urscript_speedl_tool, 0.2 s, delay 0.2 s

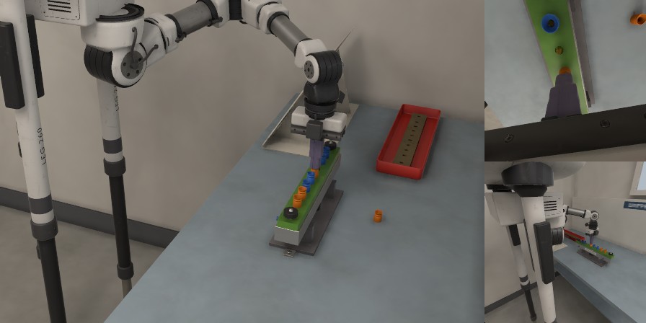R 182 660 1229, 1 100 0, 93 -1 -36, 0. Base. Camera 797, 1 47 88, 100 -3 0

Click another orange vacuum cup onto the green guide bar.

speedl(in_tool([0.000, 0.002, -0.070, 0.00, 0.00, 0.00]), a=5)
rq_move(255)
set_base([0.000, 0.000, 0.00])
